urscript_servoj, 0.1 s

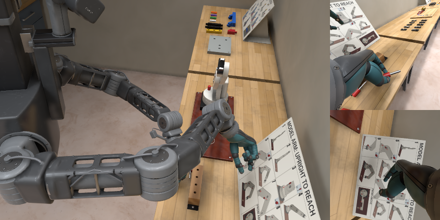R joints 97 16 -105 71 -123 78 -160, 689 -136 180, 6 -70 -71, 89 37 -28, 15, tips 15 26 124, 15 68 125, 6 43 74, -10 40 66. L joints 51 30 -68 98 71 -55 10, 467 -42 40, -28 -20 -94, -59 81 0, 3, tips 15 -33 124, 16 -59 125, 6 -44 68, -10 -41 59. Torso joints 394. Base. Camera 281 -771 978, 15 77 -63, 99 -17 3
servoj([1.6844, 0.2728, -1.8322, 1.2318, -2.1445, 1.3592, -2.7992]) # right
rq_move(215) # right
set_thumb([0.015, 0.026, 0.124]) # right
set_index([0.015, 0.068, 0.125]) # right
set_middle([0.006, 0.043, 0.074]) # right
set_ring([-0.010, 0.040, 0.066]) # right
servoj([0.8888, 0.5198, -1.1938, 1.7130, 1.2458, -0.9605, 0.1712]) # left
rq_move(247) # left
set_thumb([0.015, -0.033, 0.124]) # left
set_index([0.016, -0.059, 0.125]) # left
set_middle([0.006, -0.044, 0.068]) # left
set_ring([-0.010, -0.041, 0.059]) # left
set_torso([0.394])
set_base([0.000, 0.000, 0.0000])

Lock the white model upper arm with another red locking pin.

servoj([1.6858, 0.2732, -1.8314, 1.2332, -2.1434, 1.3609, -2.7996]) # right
rq_move(214) # right
servoj([0.9364, 0.5669, -1.1788, 1.7904, 1.2369, -0.9915, 0.2589]) # left
rq_move(255) # left
set_thumb([0.016, -0.039, 0.123]) # left
set_index([0.016, -0.054, 0.124]) # left
set_middle([0.006, -0.044, 0.065]) # left
set_ring([-0.010, -0.042, 0.058]) # left
set_torso([0.392])
set_base([0.000, 0.000, 0.0002])
